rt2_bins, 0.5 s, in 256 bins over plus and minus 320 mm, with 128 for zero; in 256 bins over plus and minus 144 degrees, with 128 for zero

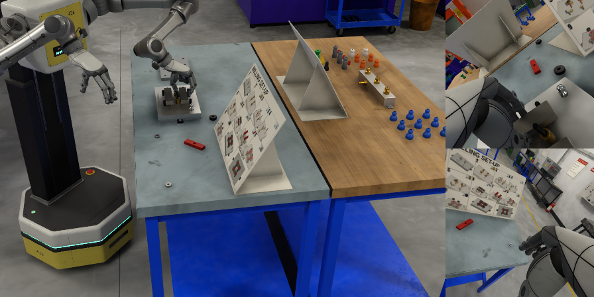R 581 -301 260, 0 0 -100, 100 0 0, 104, tips 9 -10 133, 25 112 135, 7 113 135, -11 113 131. L 577 170 57, 3 2 -100, -76 -65 -3, 24, tips 15 -30 134, 27 -69 135, 6 -70 135, -11 -47 60. Base. Camera 1725 -1398 1035, -44 72 -54, 85 52 0

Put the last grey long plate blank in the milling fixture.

0 128 128 128 128 128 128 0 128 128 128 128 128 128 128 128 128 128 128 128 128 131 128 128 128 128 232 128 128 128 128 129 128 128 128 128 128 128 128 128 128 128
